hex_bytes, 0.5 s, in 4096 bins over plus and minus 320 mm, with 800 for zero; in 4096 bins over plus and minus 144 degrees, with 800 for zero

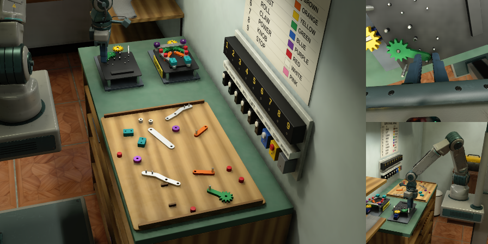R -253 967 1654, 0 100 0, 1 0 -100, 18. Base. Camera 1038, 2 60 80, 100 -3 0

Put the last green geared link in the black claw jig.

8028037AE800800800DC2800800800
